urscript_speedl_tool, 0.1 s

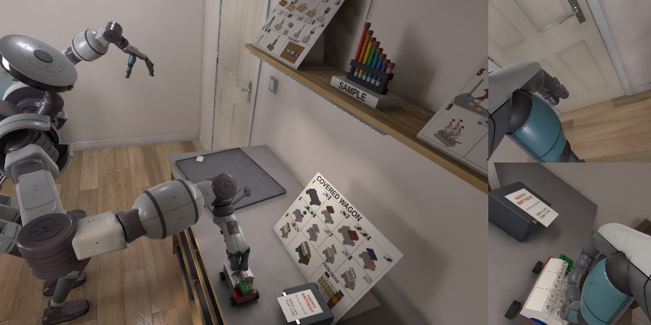R 57 762 606, 2 100 -5, 40 -5 -92, 0, tips 24 47 132, 27 70 134, 9 54 87. L -548 537 1705, 0 100 0, -78 0 -62, 119, tips 21 14 152, 30 -130 154, 6 -130 154. Camera 866, 6 53 84, 99 -11 0

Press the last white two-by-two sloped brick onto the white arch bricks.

speedl(in_tool([0.000, -0.001, 0.000, 0.00, 0.00, 0.00]), a=5) # right
rq_move(255) # right
set_thumb([0.000, 0.000, 0.000]) # right
set_index([0.000, 0.000, 0.000]) # right
set_middle([0.000, -0.011, -0.008]) # right
speedl(in_tool([-0.001, 0.000, 0.000, 0.00, 0.00, 0.00]), a=5) # left
rq_move(0) # left
set_thumb([0.000, 0.000, 0.000]) # left
set_index([0.000, 0.000, 0.000]) # left
set_middle([0.000, 0.000, 0.000]) # left
